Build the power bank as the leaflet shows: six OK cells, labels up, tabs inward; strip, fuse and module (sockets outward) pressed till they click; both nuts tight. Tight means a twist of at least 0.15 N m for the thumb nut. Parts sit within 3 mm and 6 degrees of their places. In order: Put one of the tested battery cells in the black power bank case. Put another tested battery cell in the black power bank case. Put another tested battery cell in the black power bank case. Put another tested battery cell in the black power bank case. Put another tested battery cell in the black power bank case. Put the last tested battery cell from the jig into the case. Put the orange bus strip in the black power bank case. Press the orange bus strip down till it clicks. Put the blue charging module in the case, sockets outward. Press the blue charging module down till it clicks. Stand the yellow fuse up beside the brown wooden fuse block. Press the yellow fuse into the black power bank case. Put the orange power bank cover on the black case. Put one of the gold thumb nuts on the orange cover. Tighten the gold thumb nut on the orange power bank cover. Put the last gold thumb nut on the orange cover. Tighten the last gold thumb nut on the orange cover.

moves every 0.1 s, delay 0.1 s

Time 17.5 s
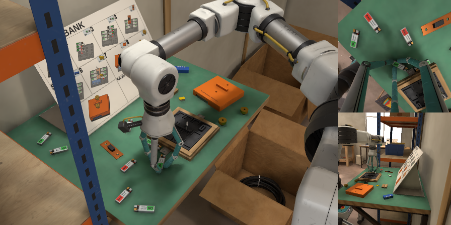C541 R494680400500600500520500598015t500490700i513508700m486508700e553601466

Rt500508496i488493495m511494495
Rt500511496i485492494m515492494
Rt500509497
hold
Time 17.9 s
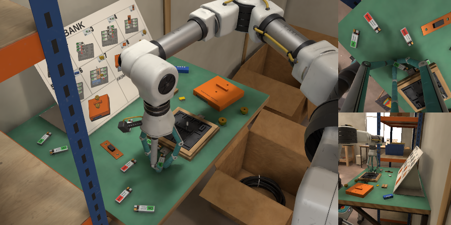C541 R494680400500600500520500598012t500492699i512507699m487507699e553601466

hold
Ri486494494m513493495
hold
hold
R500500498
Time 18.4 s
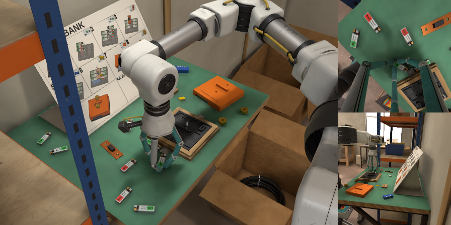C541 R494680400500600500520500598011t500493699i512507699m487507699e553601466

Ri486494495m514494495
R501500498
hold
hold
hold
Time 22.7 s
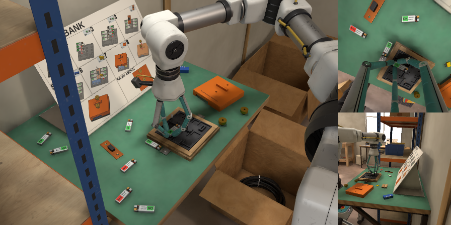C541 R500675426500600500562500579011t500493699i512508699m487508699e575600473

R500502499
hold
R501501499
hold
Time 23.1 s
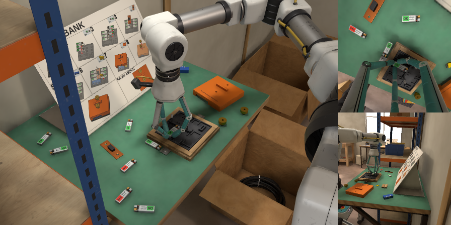C541 R500675426500600500562500579011t500493698i512508699m487508699e575600473

hold
Rt500502499i492497497m508498497
Rt500500501i500500501m500500501
Rt500499500i501501500m499501500
Rt500498500i501501500m499501500
Rt500497500i501501500m498501500
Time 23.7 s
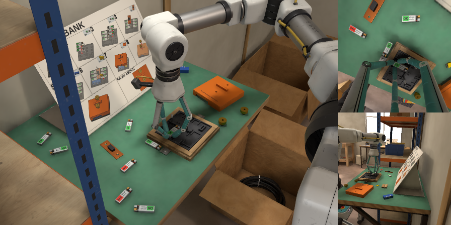C541 R500675426500600500562500579013t500493699i513509700m486509699e575600473

Rt500497500i502501500m497502500
Rt500488500i509505500m491505500
Rt500488501i512506501m490505501
Rt500491501i513506502m488506502
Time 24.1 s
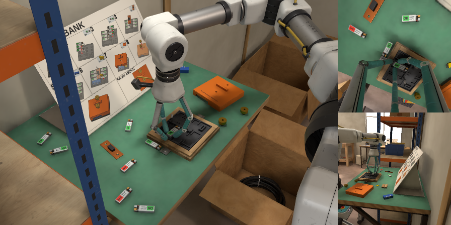C541 R500676426500600500562500579024t500483699i515510698m483511698e575600473

Ri511505502m490504502
Ri500499500m500499500
R500498499t500499500i495497500m505497500
Rt500498500i494497500m507497500
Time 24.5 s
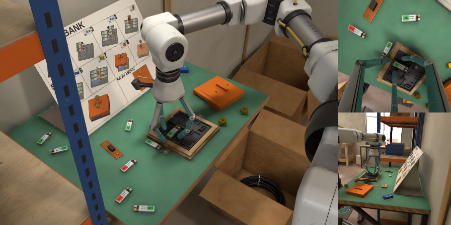C541 R500676426500600500562500579042t500478700i526514700m474515700e575600473

hold
R500498498m503499500
hold
R500498498t500501500m502498499
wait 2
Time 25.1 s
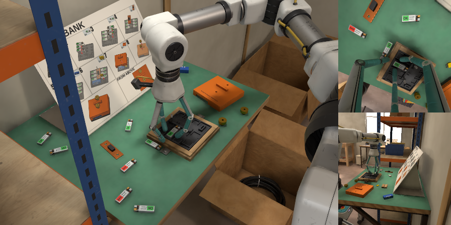C541 R500676426500600500562500579035t500476700i521512700m480512699e575600473

R501497499t500495500i504502500m496502500
R500495499m495503500
R500490499
R500486498
R499482499
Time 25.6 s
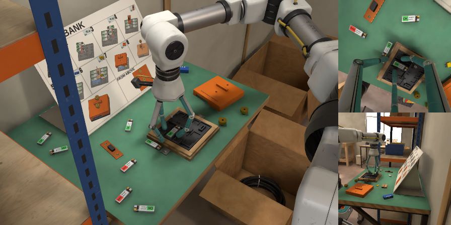C541 R500675426500600500562500579044t500472700i525514700m475514699e575600473

R499480499
R497480501
R496482502500501500500
R492486504500508500500
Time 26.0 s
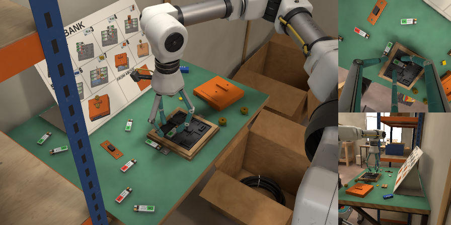C541 R500670426500600500562500579045t500472700i525514700m475514699e575598473

R488490505500515500500
R482494507500521500500e490495497
R478497509500523500500
R476500511500524500500
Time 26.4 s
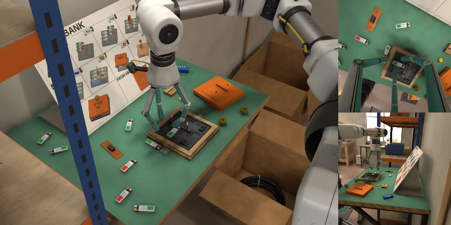C541 R496666428500600500571500570045t500472700i525514700m475514699e573596472

R476501512500524500500
R476502511500525500500
R476502511501525500500
R477502511501525500500
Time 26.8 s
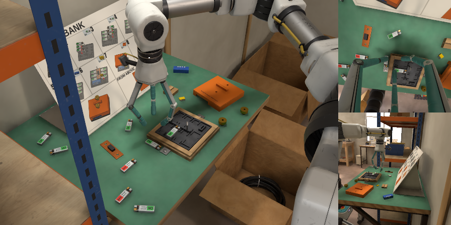C541 R488666432500600500587500549045t500472700i525514700m475514699e568595471

R477501511501524501500
R477501512500524501500
R476501512500524501500
R477502511500525500500
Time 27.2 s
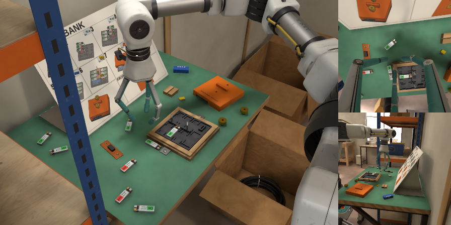C541 R481667436500600500597500524045t500472700i525514700m475514699e563596469

R479504510501524500500e487500495
R482507508501520500500e487500495
R486510507501515500500
R490513505
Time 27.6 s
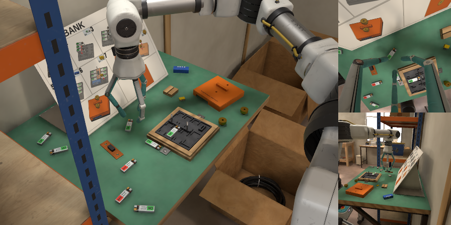C541 R475668439501600500600499501045t500472700i525514700m475514699e558596468

R494516503500505501500
R497517501
R500516499
R501512499
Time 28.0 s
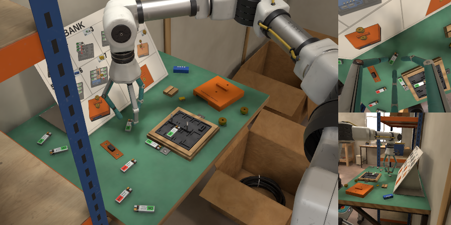C541 R471673441500600500600500491045t500472700i525514700m475514699e557597467

R500509498
hold
hold
hold
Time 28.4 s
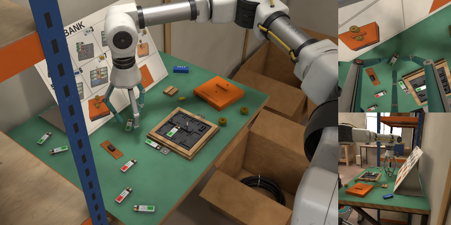C541 R471677441500600500600500490045t500472700i525514700m475514699e557599468

hold
R501499499
hold
R501501498
R500502498
R500504498
R500505498
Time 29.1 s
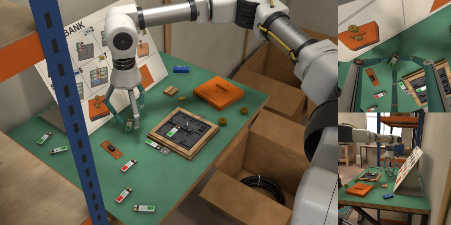C541 R471678441500600500600500490045t500472700i525514700m475514699e557600468

R500505498
R500505498
hold
R500502498
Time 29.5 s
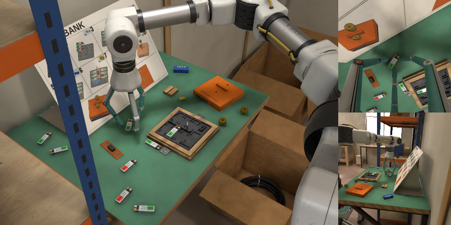C541 R471680441500600500600500490045t500472700i525514700m475514699e556600468

hold
hold
hold
R501499499t500505500i495497499m504498500
hold
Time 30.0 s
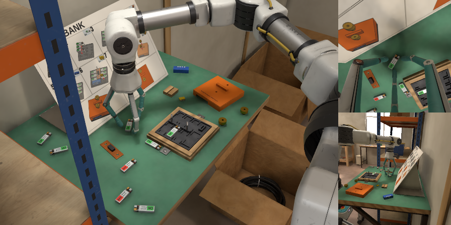C541 R471680441500600500600500490045t500472700i525514700m475514699e556601468

Rt500505500i495497500m504498500
Rt500505500i496498500m504498500
Rt500505500i496498500m504498500
Rt500505500i496498500m504498500
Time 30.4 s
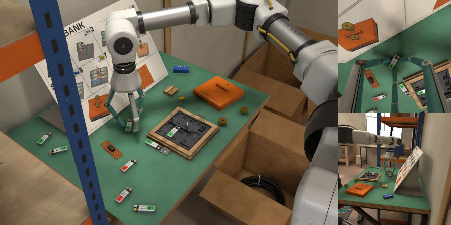C541 R471680441500600500600500490032t500479700i519511699m480512699e556601468

Rt500505500i496498500m504498500
Rt500501500i496498500m504497500
Ri500499500m504497500
Ri501500500m504497500
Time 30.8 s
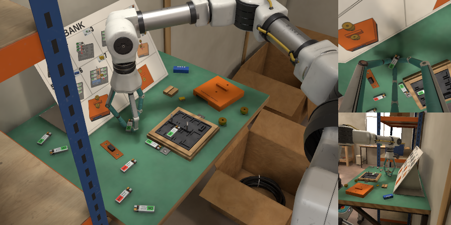C541 R471680441500600500600500490023t500483700i515510700m484510700e556601468

Rt500502499i499499499m500499499
Rt500507498i493495498m505496498
Rt500511497i488492496m510493496
Rt500513496i487491495m513491495
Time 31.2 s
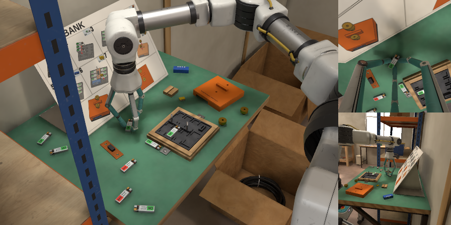C541 R471680441500600500600500490021t500482700i514509699m486509699e556601468

Rt500513496i492492497m509491496
Rt500512496i493492497m507493497
hold
hold
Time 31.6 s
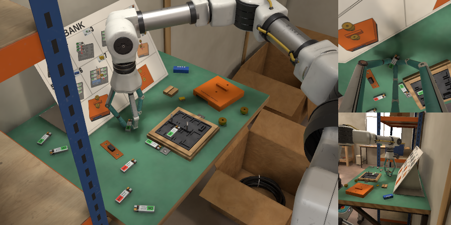C541 R471680441500600500600500490013t500483699i507508698m493508698e556601468

R500497499
R500495499
R500491499
R501488498
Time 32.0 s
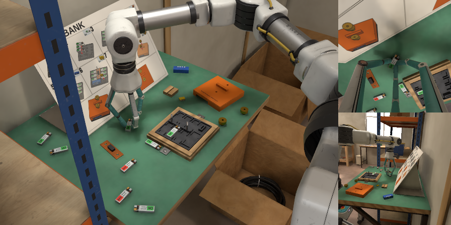C541 R471680441500600500600500490012t500483699i506508698m494508697e556601468

R501484498
R501482498
R500481499
R499480499
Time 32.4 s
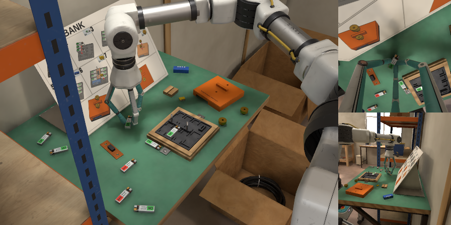C541 R471676441500600500600500490012t500483699i506508698m494508697e557599468

R501481498
R504481497
R510483496500504499500
R515486495500509500500
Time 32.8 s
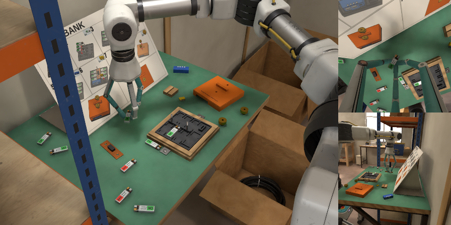C541 R471671441500600500600500490012t500483699i506508698m494508697e557597467

R522490493500514500500
R529494491500519500500
R534496489500521499500e526496508
R537498488500523499500
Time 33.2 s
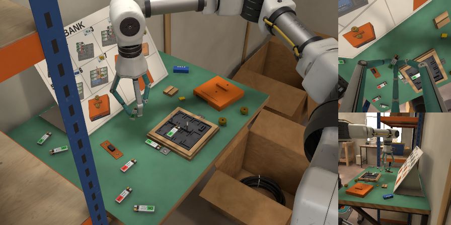C541 R477667439500600500598500478012t500483699i506508698m494508697e562595469

R538499488500523499500
R537500489500523499500
R534500490500523500500
R530501490500522500500
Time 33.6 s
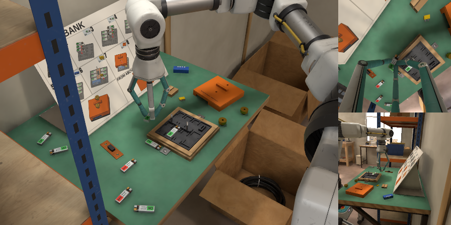C541 R487667437500600500591500458012t500483699i506508698m494508697e571594471

R524504491500516500500
R517506493
R510510496500504499500
R506512497
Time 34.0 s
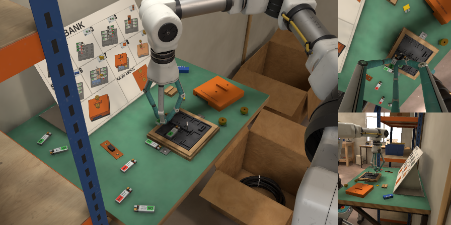C541 R497668434499600500579501438012t500483699i506508698m494508697e577595473

R502513498
R501512498
R501509499
hold
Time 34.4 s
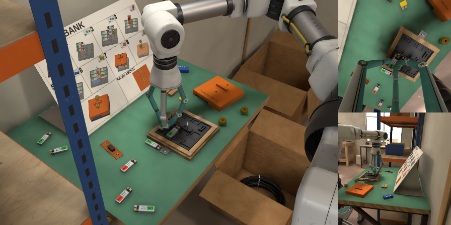C541 R498672434500600500578500437012t500483699i506508698m494508697e578597473

R501502499
hold
hold
hold
